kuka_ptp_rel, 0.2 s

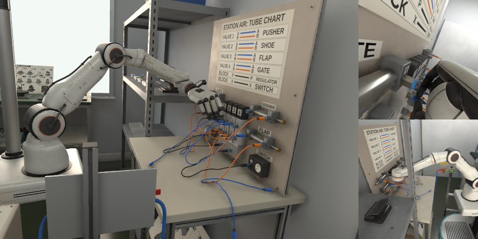R joints -14 39 70 -93 97 99, 788 -60 1034, 32 -38 -87, -6 -92 38, 0, tips 24 52 155, 26 80 157, 9 65 88, -14 62 79, -32 59 72. Torso joints 463. Base. Camera 73 -988 1311, 46 85 -24, 88 -46 8

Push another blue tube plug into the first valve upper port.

PTP_REL {A1 -0.10, A2 -0.26, A3 0.17, A4 -0.03, A5 0.16, A6 -0.10}
GRIP(5.4)
SET_thumb({thumb_x 0.1, thumb_y -5.2, thumb_z 0.5})
SET_index({index_x -1.0, index_y 4.9, index_z -0.1})
SET_middle({middle_x 0.0, middle_y -1.0, middle_z 3.0})
SET_ring({ring_x 0.5, ring_y -0.6, ring_z 2.1})
SET_little({little_x 0.2, little_y -0.9, little_z 1.8})
